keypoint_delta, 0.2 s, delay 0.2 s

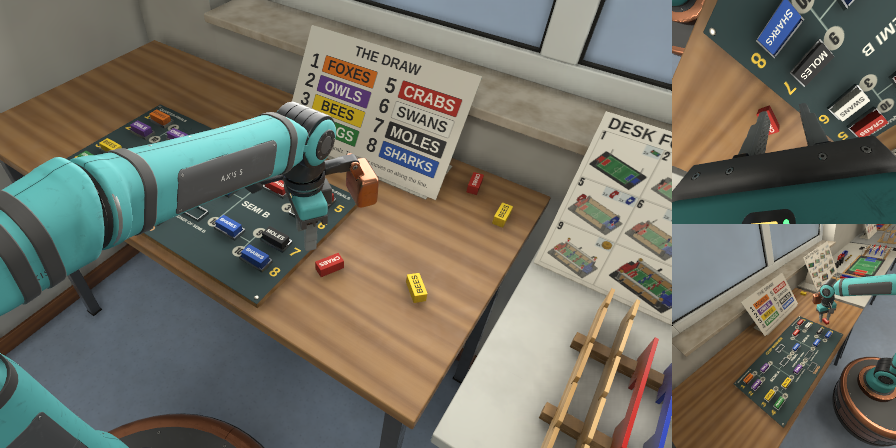R -53 685 648, -1 100 1, -33 -1 94, 42. Camera 1556, 0 71 70, 100 0 0

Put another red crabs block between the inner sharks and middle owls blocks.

R541517477511500501497502495
